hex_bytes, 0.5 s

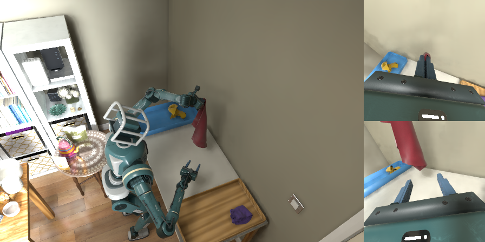R 153 1500 980, 42 14 90, 91 0 -42, 63. L 182 1101 1208, 59 54 61, 62 19 -76, 3. Base. Camera 2451, 3 73 68, 100 -4 0

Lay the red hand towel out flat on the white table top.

9CD71794A62282D84E8117C78268A78B8844760FFF800800800
